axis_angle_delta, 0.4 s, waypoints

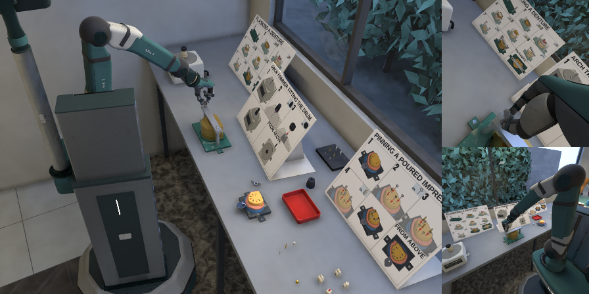R 227 -393 930, 1 -3 -100, 36 -93 3, 4, tips 16 32 125, 16 58 126, 7 44 67. Base. Camera -1213 -164 1940, 74 -15 -66, -20 -98 0

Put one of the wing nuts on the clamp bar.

position: 0.2 0.1 -0.4; rotation: 0.35 0.60 0.72 2.9; gripper: 0.0; thumb: 0.1 0.5 -0.2; index: 0.1 -0.5 -0.1; middle: 0.0 0.0 0.0
